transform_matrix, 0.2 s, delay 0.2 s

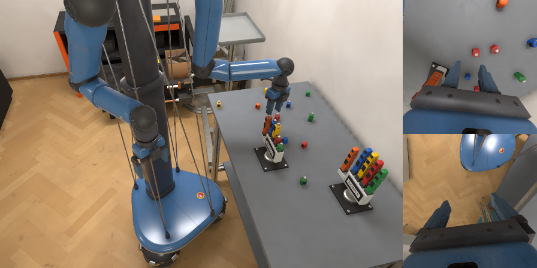R 210 -205 989, 0 0 -100, 0 100 0, 94. L 278 406 924, 0 -1 -100, 21 98 -1, 42. Base. Camera 762 -500 1770, -50 48 -72, 68 73 1
right matrix: -1.000 0.000 0.000 0.210 0.000 1.000 0.000 -0.205 0.000 0.000 -1.000 0.989; gripper: 0.094
left matrix: -0.978 0.210 -0.002 0.278 0.210 0.978 -0.009 0.406 0.000 -0.010 -1.000 0.924; gripper: 0.042
base: 0.000 0.000 0.000

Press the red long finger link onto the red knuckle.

left matrix: -0.985 0.171 0.002 0.269 0.171 0.985 0.003 0.423 -0.002 0.003 -1.000 0.887
